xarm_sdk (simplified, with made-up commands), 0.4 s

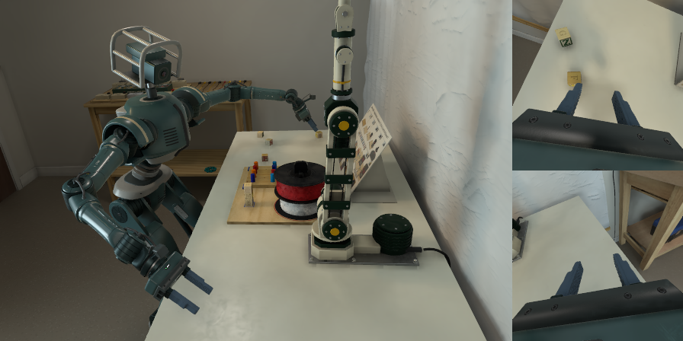R 571 -656 116, 86 0 -51, -1 -100 0, 56. L 515 658 79, 53 20 -83, 37 -93 0, 56. Base. Camera 995 -1244 786, -36 82 -44, 93 37 -6
right.set_servo_cartesian([571.1, -655.9, 116.0, -179.9, -59.3, -0.5])
right.set_gripper_position(435)
left.set_servo_cartesian([514.5, 658.3, 79.3, 179.7, -34.4, 21.6])
left.set_gripper_position(430)
base.move(0.0, 0.0, 0.0)

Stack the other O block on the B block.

right.set_servo_cartesian([571.2, -655.9, 115.2, -179.8, -59.3, -0.4])
left.set_servo_cartesian([517.7, 714.4, 68.1, 180.5, -34.5, 36.0])
base.move(-0.1, 0.0, 0.0)
